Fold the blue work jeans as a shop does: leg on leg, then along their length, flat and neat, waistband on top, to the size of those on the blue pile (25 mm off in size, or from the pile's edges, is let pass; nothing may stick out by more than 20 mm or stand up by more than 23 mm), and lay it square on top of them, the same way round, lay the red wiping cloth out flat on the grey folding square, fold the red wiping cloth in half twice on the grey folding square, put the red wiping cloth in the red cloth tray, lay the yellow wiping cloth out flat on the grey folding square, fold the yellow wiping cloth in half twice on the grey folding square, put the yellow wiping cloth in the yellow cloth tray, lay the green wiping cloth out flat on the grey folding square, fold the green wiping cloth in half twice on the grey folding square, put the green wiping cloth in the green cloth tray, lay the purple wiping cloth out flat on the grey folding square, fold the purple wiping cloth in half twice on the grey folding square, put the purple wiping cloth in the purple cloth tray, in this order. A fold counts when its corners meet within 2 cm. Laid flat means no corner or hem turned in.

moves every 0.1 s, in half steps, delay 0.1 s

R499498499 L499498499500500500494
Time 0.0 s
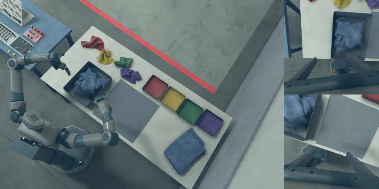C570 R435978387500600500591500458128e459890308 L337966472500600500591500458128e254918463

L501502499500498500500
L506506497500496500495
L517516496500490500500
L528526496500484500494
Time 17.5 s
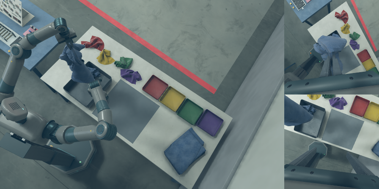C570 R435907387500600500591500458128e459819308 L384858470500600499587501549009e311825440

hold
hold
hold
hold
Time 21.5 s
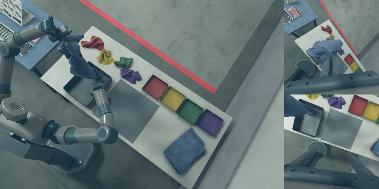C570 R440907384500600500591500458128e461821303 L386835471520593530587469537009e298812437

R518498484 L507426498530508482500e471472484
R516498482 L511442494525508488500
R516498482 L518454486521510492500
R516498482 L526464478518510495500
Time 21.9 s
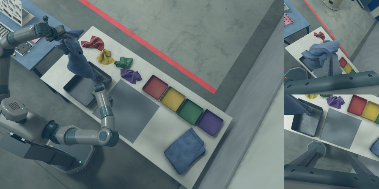C570 R444907381500600500591500458128e463824300 L388824471530585543586456528008e293807434

R518498484 L537468469517510496500
R519498482 L545470460515510498500
R519498482 L552472455515510498500
R518498481 L554476452513508498500e546490464
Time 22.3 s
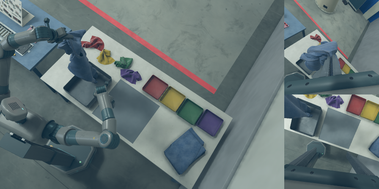C570 R447907379500600500591500458128e464827297 L395820467533581548586453519007e295805431

R518496484 L554480449513508498500
R515496487 L549486455510506498500
R514498488 L544484461510506498500
R509498490 L531482466
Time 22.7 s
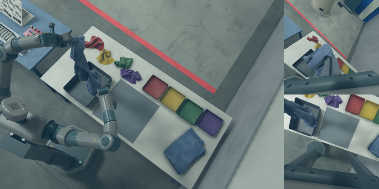C570 R450907377500600500591501458128e465829294 L404817460536578551587452513007e302804426

L521490474506504497500
hold
hold
L496492496
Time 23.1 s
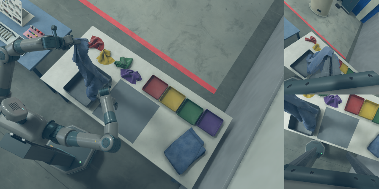C570 R452907376500600500591500458128e465831292 L408816456537576553586451510007e306803423

hold
hold
hold
hold
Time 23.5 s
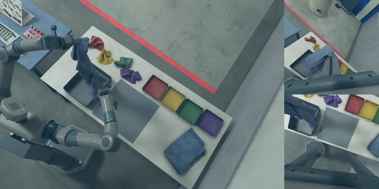C570 R452907376500600500591500458128e465830292 L408816456538576552586451510007e306803422

hold
R496496496
R493494496
hold
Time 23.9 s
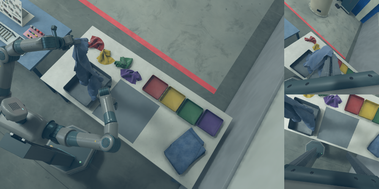C570 R452907376500600500591500458128e465831292 L408816456538576552586451510007e306803422

R493496496
hold
hold
hold
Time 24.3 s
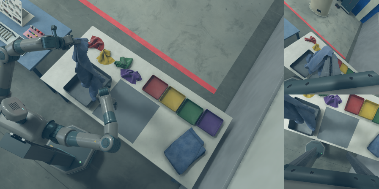C570 R451907375500600500591500458128e465831292 L408816456538576552586451510007e306803422

hold
hold
hold
hold
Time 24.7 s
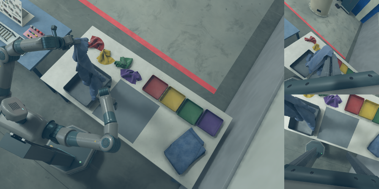C570 R451907375500600500591500458128e465831292 L408816456538576552586451510007e306803422

hold
hold
hold
hold
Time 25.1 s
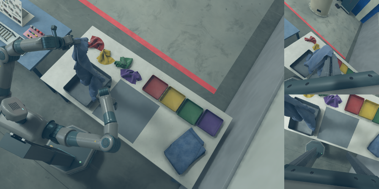C570 R451907375500600500591500458128e465831292 L408816456538576552586451510007e306803422

hold
hold
hold
hold
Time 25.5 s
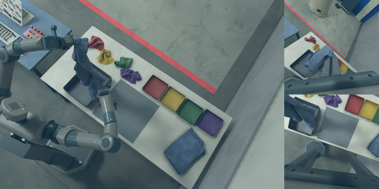C570 R451907375500600500591500458128e465831292 L408816456538576552586451510007e306803422

hold
hold
hold
hold
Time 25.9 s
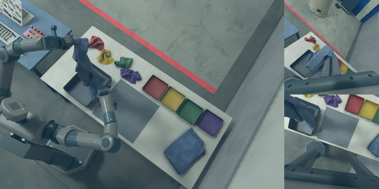C570 R451907375500600500591500458128e465831292 L408816456538576552586451510007e306803422

hold
hold
hold
hold
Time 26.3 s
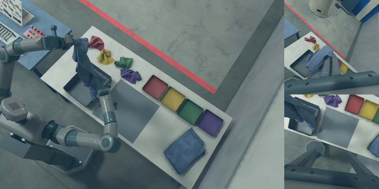C570 R451907375500600500591500458128e465831292 L408816456538576552586451510007e306803422

hold
hold
hold
hold
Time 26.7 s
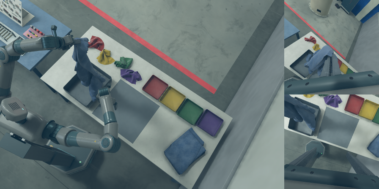C570 R451907375500600500591500458128e465831292 L408816456538576552586451510007e306803422

hold
hold
hold
hold
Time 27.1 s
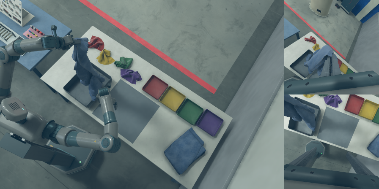C570 R451907375500600500591500458128e465831292 L408816456538576552586451510007e306803422

hold
hold
hold
hold
hold
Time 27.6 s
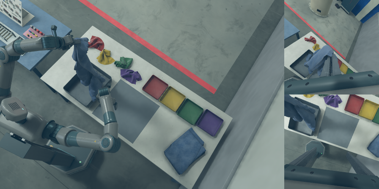C570 R451907375500600500591500458128e465831292 L408816456538576552586451510007e306803422

hold
hold
hold
hold
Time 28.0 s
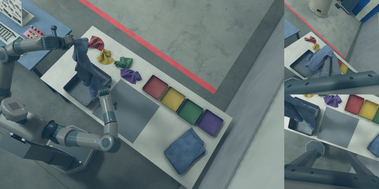C570 R451907375500600500591500458128e465831292 L408816456538576552586451510007e306803422

hold
hold
hold
hold
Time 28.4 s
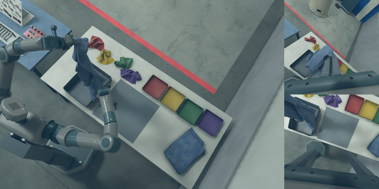C570 R451907375500600500591500458128e465831292 L408816456538576552586451510007e306803422

hold
hold
hold
hold
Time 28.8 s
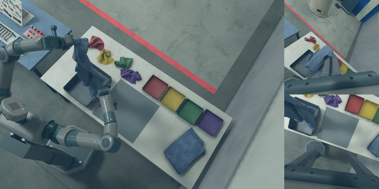C570 R451907375500600500591500458128e465831292 L408816456538576552586451510007e306803422

hold
hold
hold
hold
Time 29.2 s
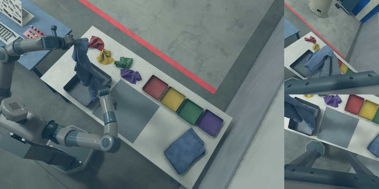C570 R451907375500600500591500458128e465831292 L408816456538576552586451510007e306803422

B500499500
B500495499
B499488497
B498481495
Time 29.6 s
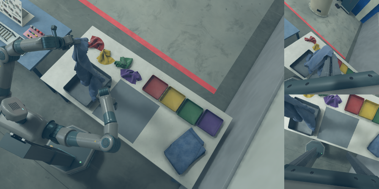C570 R451907375500600500591500458128e466831292 L408816456538576552586450510007e306803422

B498474493
B497467491
B496461489
B496455488
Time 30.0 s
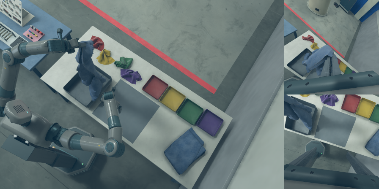C570 R461907367500600500590500456128e474831283 L420816449539576552586450508006e318803417

B496451487
B495447486
B495444485
B495440484
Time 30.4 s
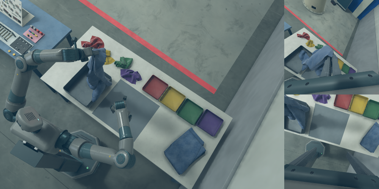C570 R481907351500600500588500453128e490831267 L442816434541576550587451505006e339803406

B494439484
B494438484
B494438483
B495438483
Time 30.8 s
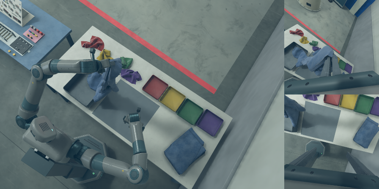C570 R504907331500600500586500449128e509831246 L470816415543576548587451501006e364803392

B495441484
B495443485
B495447486
B495451487
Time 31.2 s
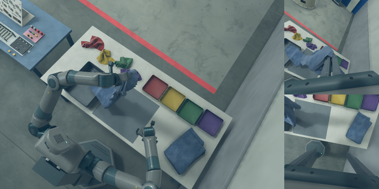C570 R526907309500600500584500445128e527830224 L496816395545576546587451497006e389803377

B496456488
B497461490
B497467491
B497474493
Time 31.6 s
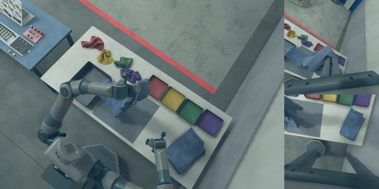C570 R542907292500600500582500442128e540830208 L514816379546576545587451494006e407803365

B498481495
B499488497
hold
hold
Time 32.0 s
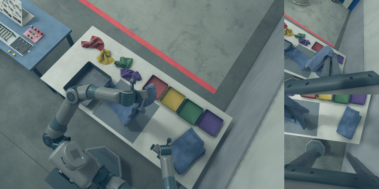C570 R549907283500600500581500441128e545830200 L523816371547576544587451493006e415803360

hold
hold
hold
L500496492
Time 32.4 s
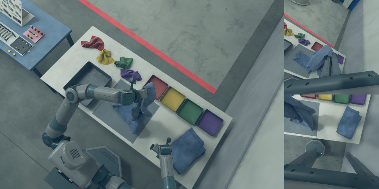C570 R548907284500600500581500441128e546830199 L522816372547576544587450493006e416803359

hold
hold
hold
hold
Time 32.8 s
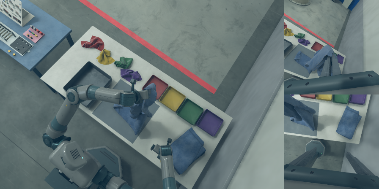C570 R549907283500600500581500441128e546831199 L523816371547576544587451493006e416803359

hold
hold
hold
hold
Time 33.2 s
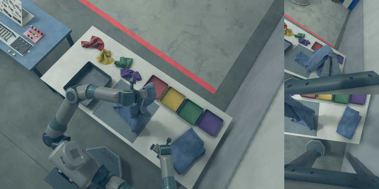C570 R549907284500600500581500441128e546831199 L522816372547576544587450493006e416803359

hold
hold
hold
hold
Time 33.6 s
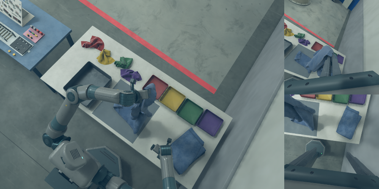C570 R549907283500600500581500441128e546831199 L523816371547576544587451493006e416803359

hold
hold
hold
hold
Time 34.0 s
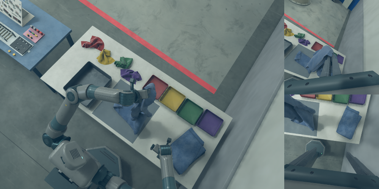C570 R549907284500600500581500441128e546831199 L523816371547576544587451493006e416803359

hold
hold
hold
hold
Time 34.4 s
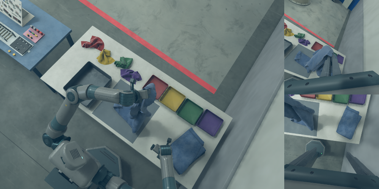C570 R549907284500600500581500441128e546831199 L523816371547576544587451493006e416803359

hold
hold
hold
hold
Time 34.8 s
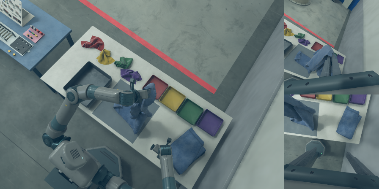C570 R549907284500600500581500441128e546831199 L523816371547576544587451493006e416803359

hold
hold
hold
hold
